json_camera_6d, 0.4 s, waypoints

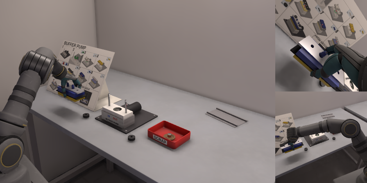R -314 6 1324, 0 92 39, 67 -29 68, 52, tips 13 7 105, 19 71 105, 4 72 105. Base. Camera 1459, 0 -92 -38
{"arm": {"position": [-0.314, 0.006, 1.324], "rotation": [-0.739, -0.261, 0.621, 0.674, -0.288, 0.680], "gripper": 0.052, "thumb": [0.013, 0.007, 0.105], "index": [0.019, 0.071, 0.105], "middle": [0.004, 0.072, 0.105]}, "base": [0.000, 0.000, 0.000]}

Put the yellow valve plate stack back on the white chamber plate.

{"arm": {"position": [-0.227, -0.039, 1.257], "rotation": [-0.738, -0.260, 0.622, 0.674, -0.287, 0.680], "gripper": 0.037, "thumb": [0.016, 0.042, 0.096], "index": [0.018, 0.049, 0.101], "middle": [0.004, 0.060, 0.103]}, "base": [0.000, 0.000, 0.000]}
